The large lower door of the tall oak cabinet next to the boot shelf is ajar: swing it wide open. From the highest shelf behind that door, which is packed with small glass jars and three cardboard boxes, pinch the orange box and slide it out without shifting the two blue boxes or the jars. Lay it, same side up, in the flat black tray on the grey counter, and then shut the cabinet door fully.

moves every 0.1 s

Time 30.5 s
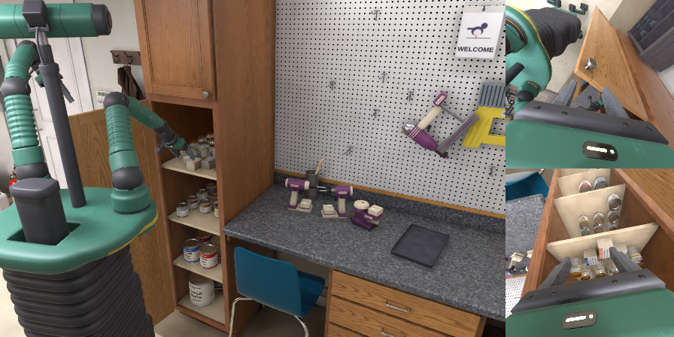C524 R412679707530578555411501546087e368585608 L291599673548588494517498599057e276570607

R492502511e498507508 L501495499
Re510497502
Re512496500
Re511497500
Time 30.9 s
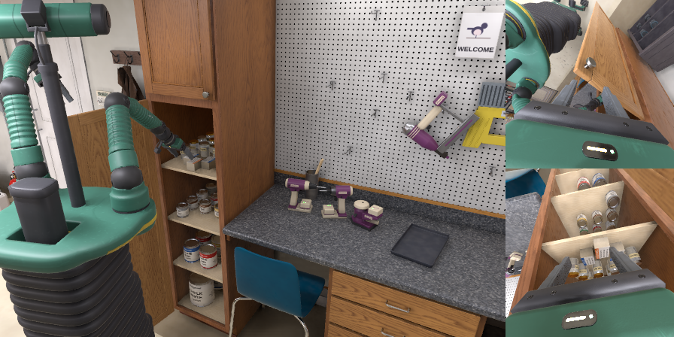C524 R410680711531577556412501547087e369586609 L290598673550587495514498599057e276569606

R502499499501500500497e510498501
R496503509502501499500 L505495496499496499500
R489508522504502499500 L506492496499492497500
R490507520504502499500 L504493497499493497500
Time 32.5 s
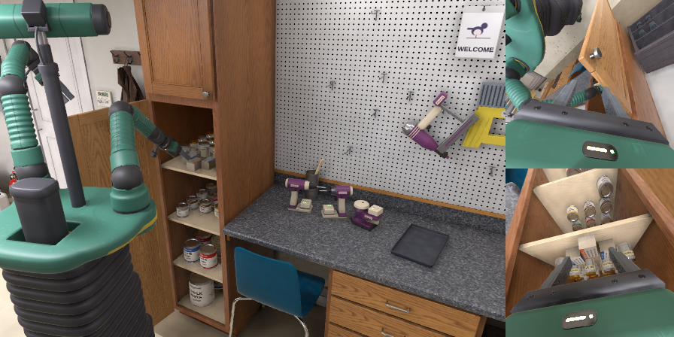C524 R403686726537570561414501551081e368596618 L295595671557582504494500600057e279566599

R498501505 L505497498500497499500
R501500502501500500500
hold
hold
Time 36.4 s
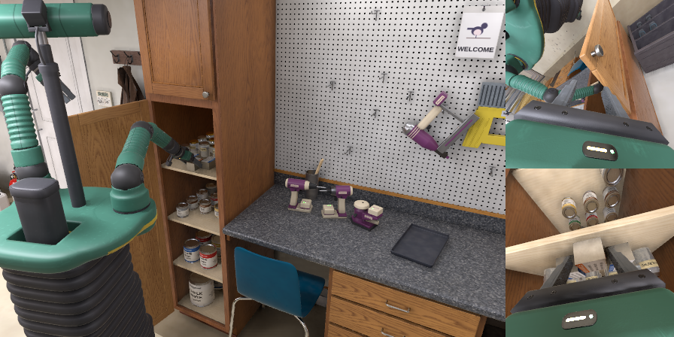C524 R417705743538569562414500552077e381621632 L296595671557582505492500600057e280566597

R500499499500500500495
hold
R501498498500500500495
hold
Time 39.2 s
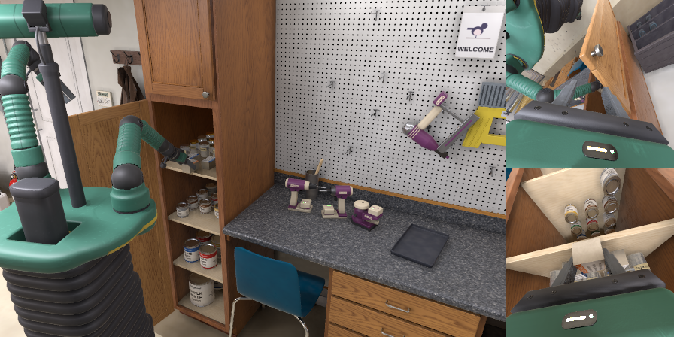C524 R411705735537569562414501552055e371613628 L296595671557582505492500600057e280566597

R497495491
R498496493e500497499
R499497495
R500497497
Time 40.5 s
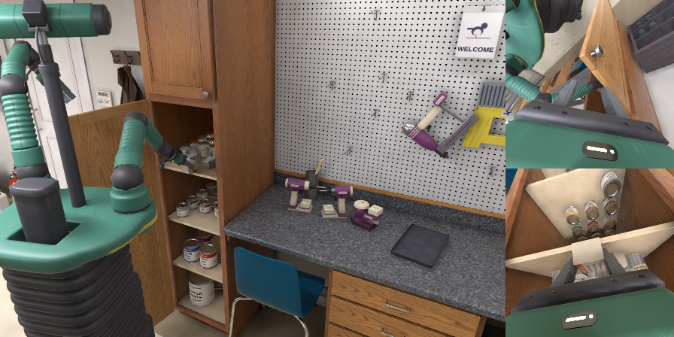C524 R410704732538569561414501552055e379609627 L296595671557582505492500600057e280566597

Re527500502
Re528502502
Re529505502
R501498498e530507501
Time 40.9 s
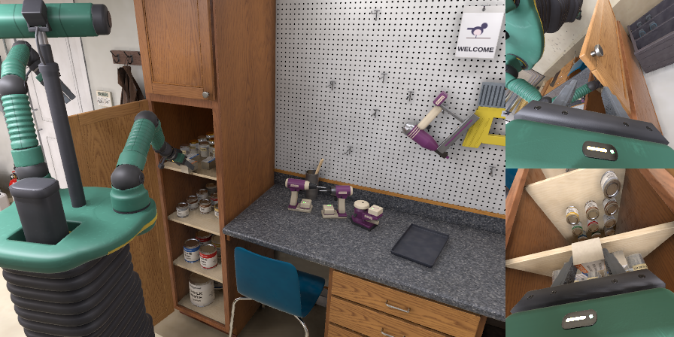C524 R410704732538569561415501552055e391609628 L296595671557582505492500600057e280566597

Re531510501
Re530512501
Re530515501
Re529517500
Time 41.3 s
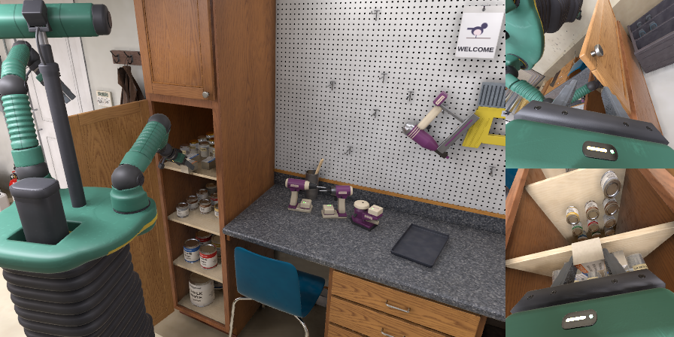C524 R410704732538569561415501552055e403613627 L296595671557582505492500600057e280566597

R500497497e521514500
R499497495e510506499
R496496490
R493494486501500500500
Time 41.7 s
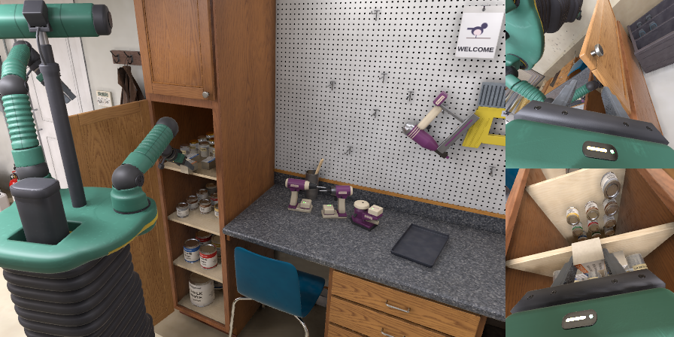C524 R410704731538569561414501552055e409615626 L296595671557582505492500600057e280566597

R490494481
R488493477
R487492474
R487492472
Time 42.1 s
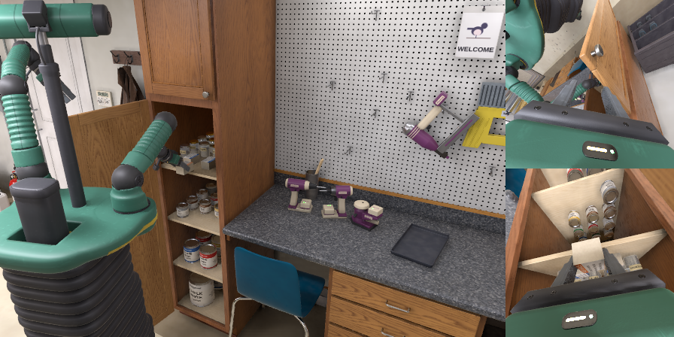C524 R404701722538569562414500552055e409608623 L296595671557582505492500600057e280566597

R489492473
R491492475500500500500
R494492477500498500500e505488492
R497492477500497500500
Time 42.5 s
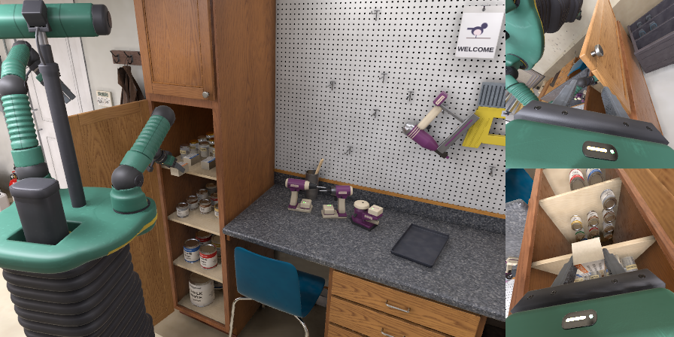C524 R400699712537569563414500550055e409601620 L296595671557582505492500600057e280566597

R501493475500497500500
R506494473500497500500
R510493472500497500500
R513493470500497500500
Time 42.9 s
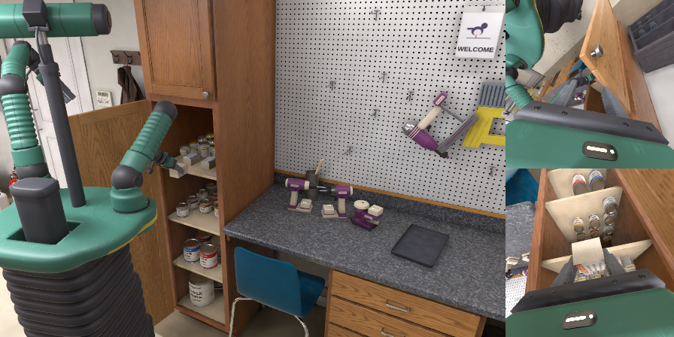C524 R401697703534569564412500547055e413595613 L296595671557582505492500600057e280566597

R517493468500497500500
R521493468500496500500
R524494470500497500500
R526496472500497500500
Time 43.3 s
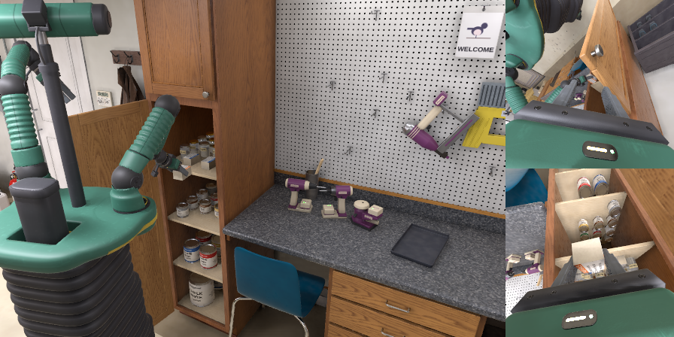C524 R409695689530569566409500541055e418587603 L296595671557582505492500600057e280566597

R524496477
R521496481500498500500
R515497486
R510497491
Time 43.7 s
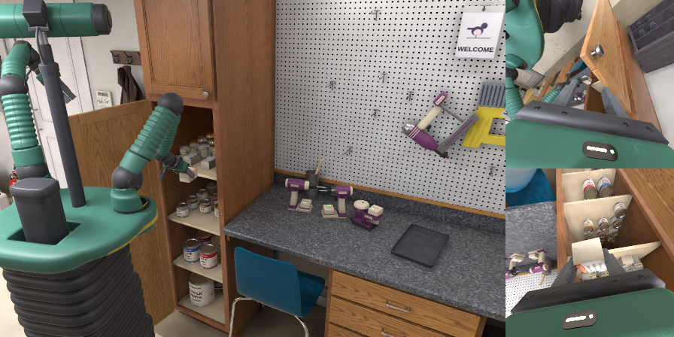C524 R418694681527569567408499538055e423584595 L297594671557582505492500600057e280566597

R505497495500500499500
hold
hold
hold
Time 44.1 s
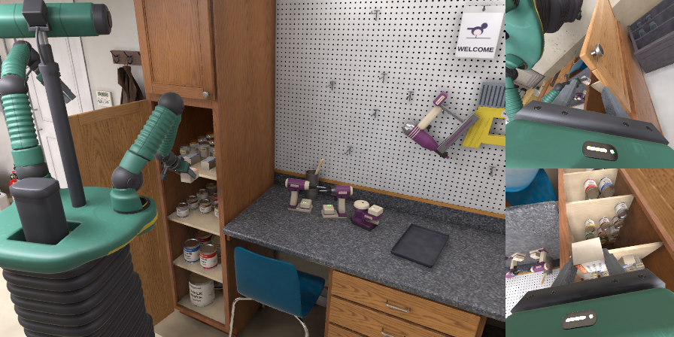C524 R419694680528569567408500538055e423583594 L296595671557582505492500600057e280566598

hold
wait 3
R499498499
hold
hold
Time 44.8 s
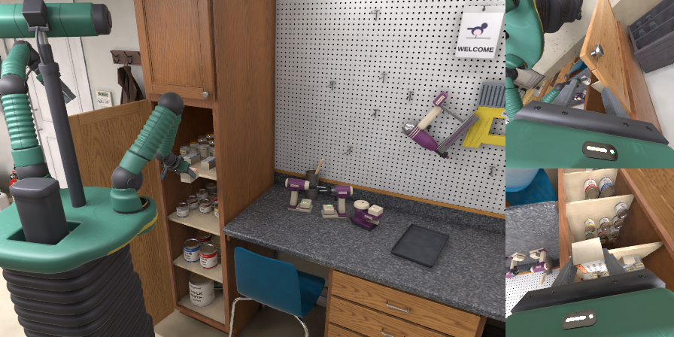C524 R419694681528569567408500538055e423584595 L296594671557582505492500600057e280566597

R499497498
B499497499
B498490498
B496480496
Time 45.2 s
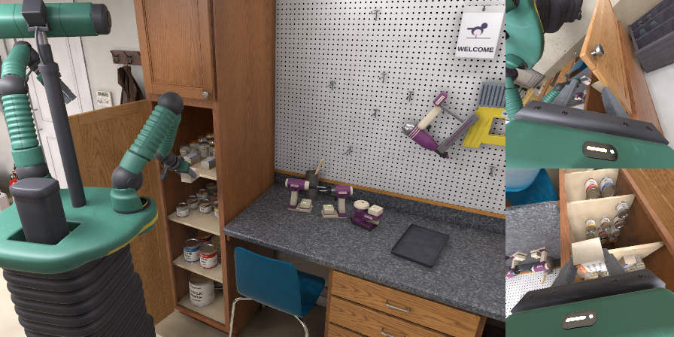C524 R420694680529569566408501539055e425583593 L297595671558582504493500600057e282566597

L507497496500500500500 B494471493
B492462491
B490454490
B489447488
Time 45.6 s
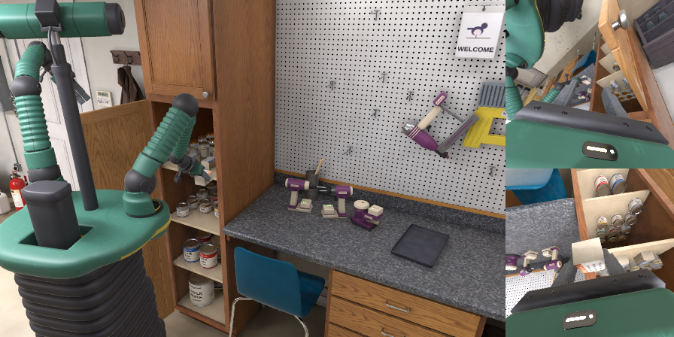C524 R441694669530569566409501541055e441584583 L319595664558581503496500600057e298565591

B488442486
B487438485
B486436485
B486435485
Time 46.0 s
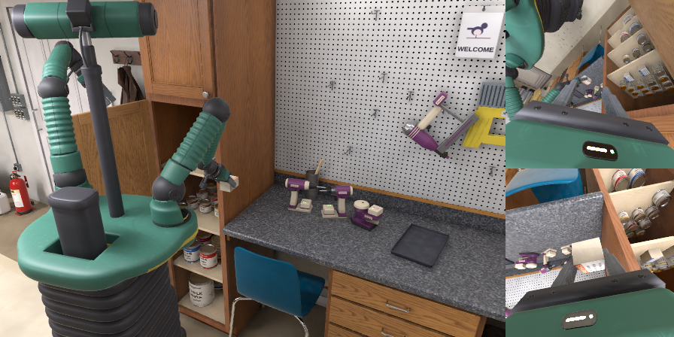C524 R473694652533569564411500545055e467584567 L351594652558582500500500600057e325566581

B486435485
B486437485
B487440486
B488444487
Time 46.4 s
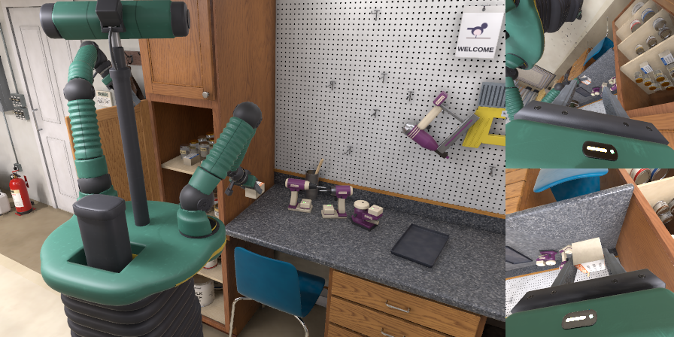C524 R503694633536569563413500549055e493583550 L381594639557582498504500600057e351566570

L497499499 B489450488
B491458490
B493467492
B495476495
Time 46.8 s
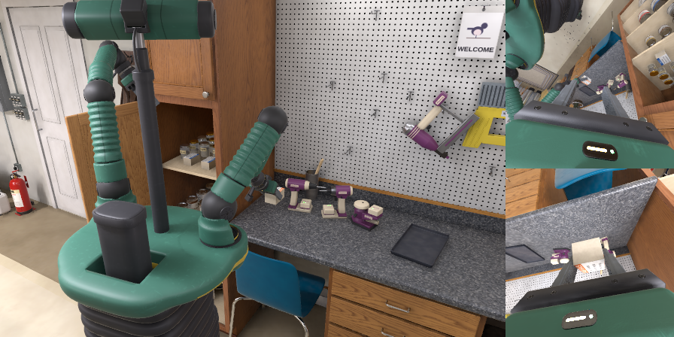C524 R522694620537569562414500552055e510583537 L401594629557582496507500600057e369566561

B497485497
hold
B502495499
B507489497
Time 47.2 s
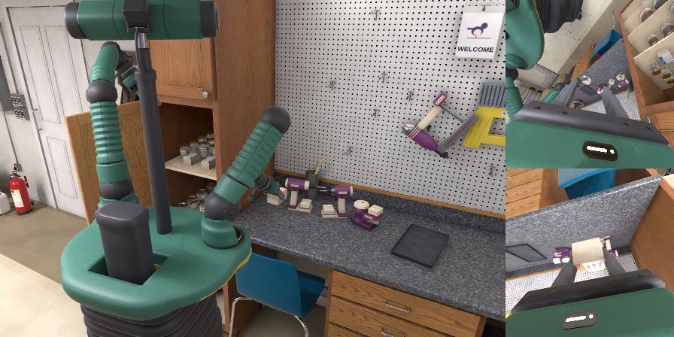C524 R523693619538569562415501552055e514583534 L401595629558582496508500600057e373566560

B512480496
B516473495
B519465493
B523459491
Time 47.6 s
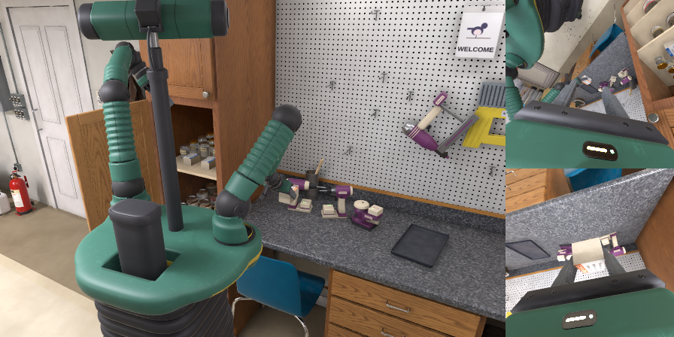C524 R540694620539569561416501554055e528584534 L418595633558581494510500600057e388566561

B526454490
B529450489
B531447488
B533444488
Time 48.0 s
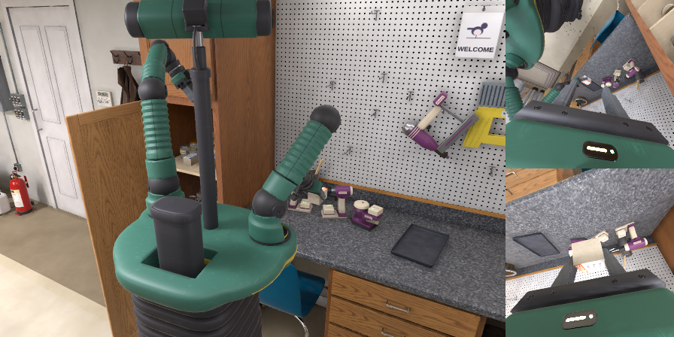C524 R572694618541569559418500557055e554584533 L451594635557582493513500599057e415566566

B534442487
B534441487
B534441487
R501498497501500500500 B533441487
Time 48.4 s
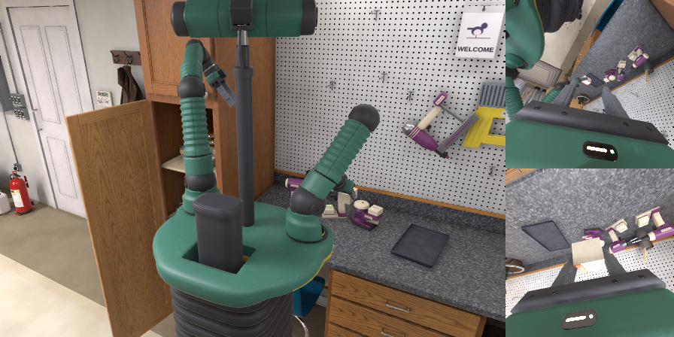C524 R605694617544569558420500560055e584583533 L485595639557582490517500599057e447566570

B532444488
B530447489
B527452489
B524457490
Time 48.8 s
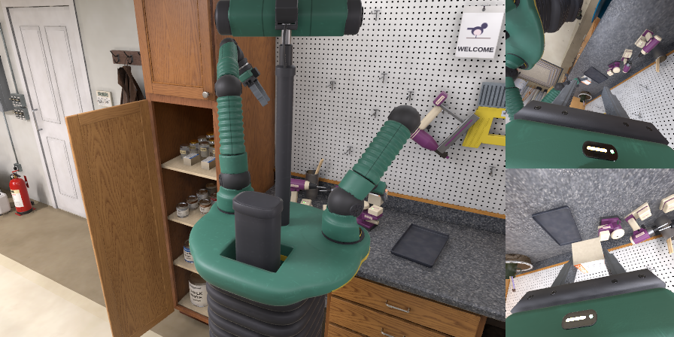C524 R636694613545569556422500563055e612584530 L517594639556582488521500598057e476566573

B522464492
R495496499 B519470494
B515477495
B510484497
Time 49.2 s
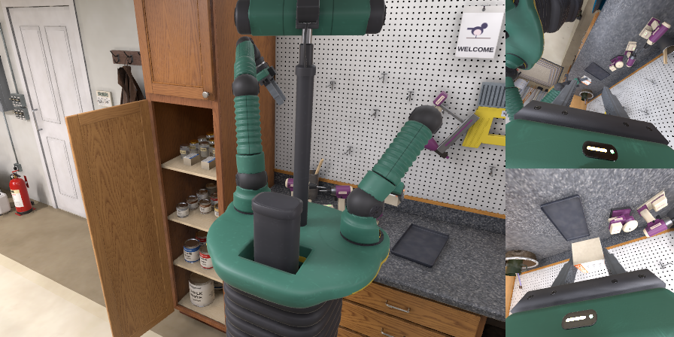C524 R650693610546569556423500564055e628584529 L530593637556582488522499597057e493566575

B505492498
hold
hold
hold
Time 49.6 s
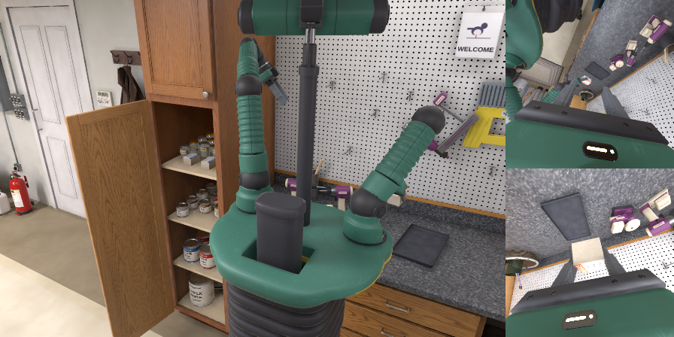C524 R652693611547569556423500564055e631585529 L533594639556582487523500597057e495567577

hold
hold
hold
hold
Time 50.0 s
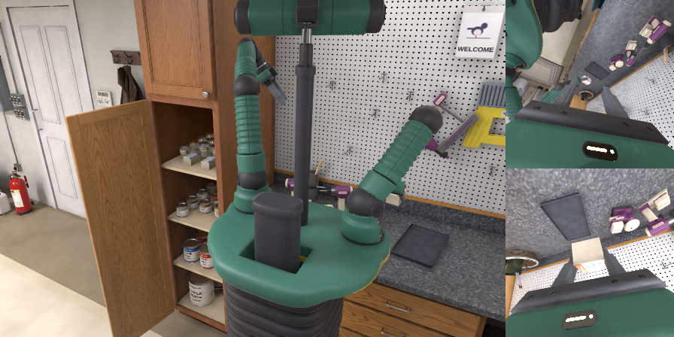C524 R652693611547569556423500564055e631585529 L533594639556582487523500597057e495567577

hold
hold
hold
R501501502
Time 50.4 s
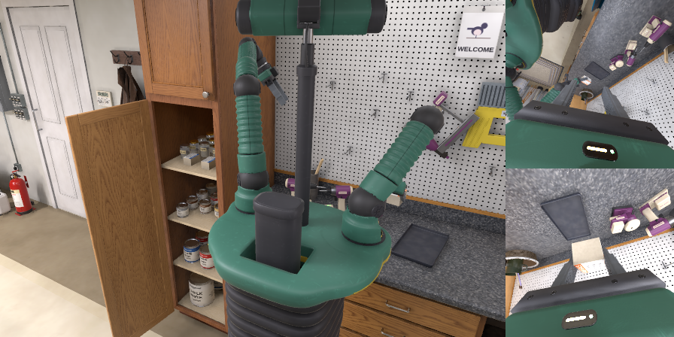C524 R652693611547569556423500564055e632585529 L533594639556582487523500597057e495567577

R503503502
R508506504
R512508506
R516511508
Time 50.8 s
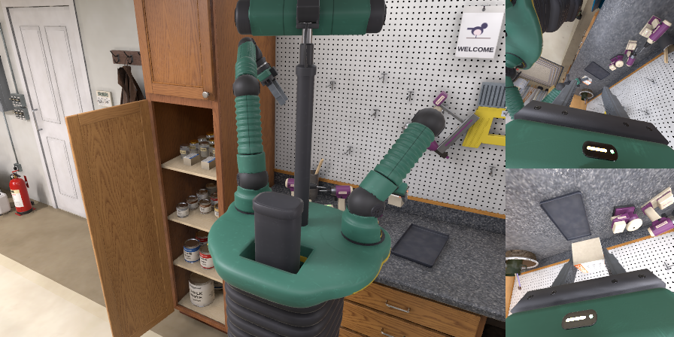C524 R655696612547569556423500564055e634587530 L533594639556582487522500597057e495567577

R519514510
R521517511
R523519512
R526522514
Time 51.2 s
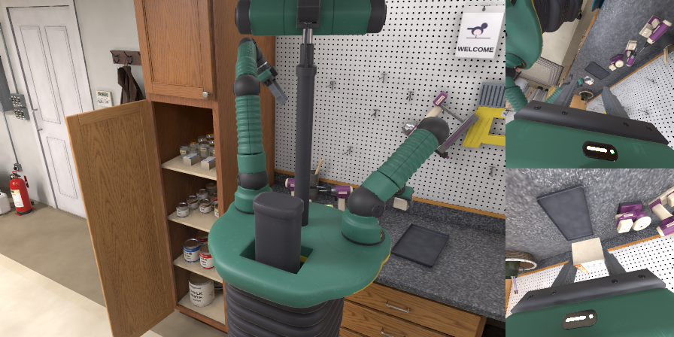C524 R663702616547569556423500564055e639595532 L533594639556582487522500597057e495567577

R529525515
R529528515
R528531513
R526531511
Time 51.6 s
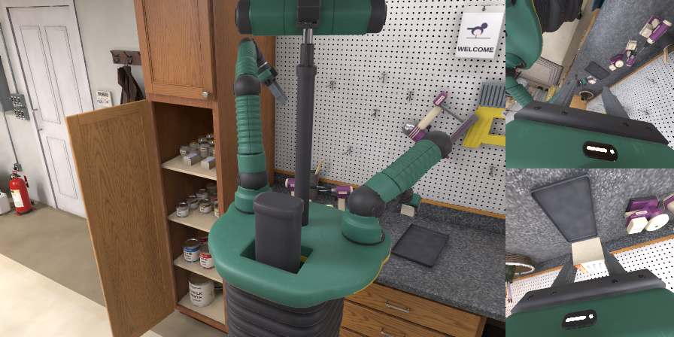C524 R675713622547569555423500564055e646607536 L533594639556582487522500597057e495567577

R525530509
R523530509500499500500e509525503 L501501501
R522531509
R520533509
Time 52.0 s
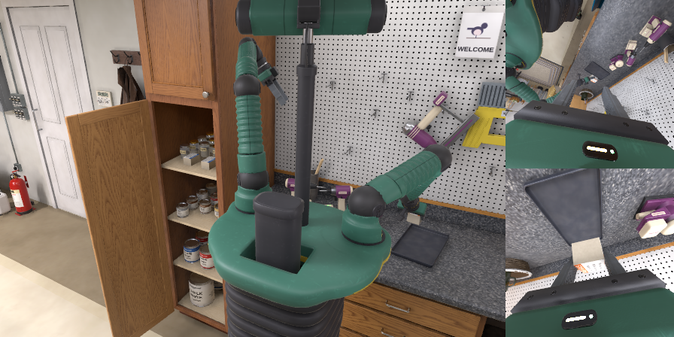C524 R685726625546569556423500564055e650620540 L533594639556582487522500597057e495566577

R519535508
R518535507
R516534507
R514534506
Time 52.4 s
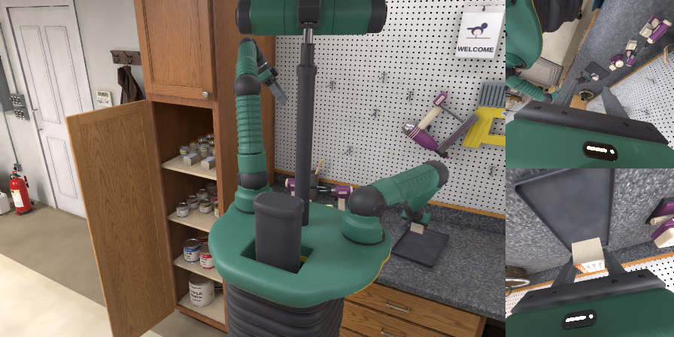C524 R693742629546569556423500563055e651635542 L533594639556582487522500597057e495566577

R513535506500500499500
R511534505e498530502
R509532504
R507528503
